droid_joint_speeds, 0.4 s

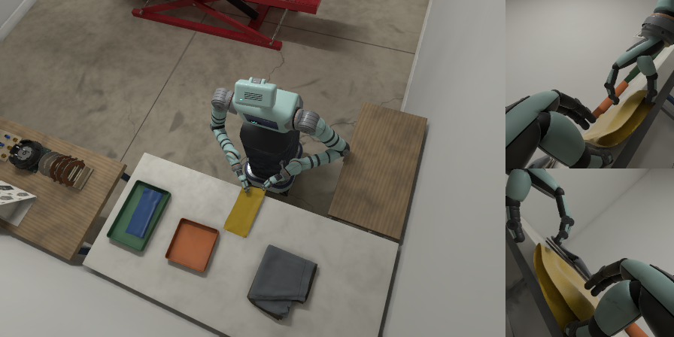R joints 13 20 -36 123 11 -36 24, 442 9 4, 53 45 -72, 55 46 69, 48, tips 12 9 105, 18 69 105, 3 70 105. L joints 1 47 -30 137 -7 -27 52, 403 117 19, 58 -40 -71, -59 40 -70, 39, tips 12 -14 104, 18 -65 105, 4 -66 105. Torso joints 172. Base. Camera 826 362 1580, -30 -21 -93, -35 93 -10

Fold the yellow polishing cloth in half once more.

[0.04, 0.00, 0.01, 0.03, 0.04, -0.07, 0.02, 0.40, 0.000, 0.000, 0.000, 0.000, 0.000, 0.000, 0.000, 0.000, 0.000, 0.00, 0.00, 0.00, 0.00, 0.00, 0.00, 0.00, 0.51, 0.000, 0.000, 0.000, 0.000, 0.000, 0.000, 0.000, 0.000, 0.000, 0.000, 0.000, 0.000, 0.000]
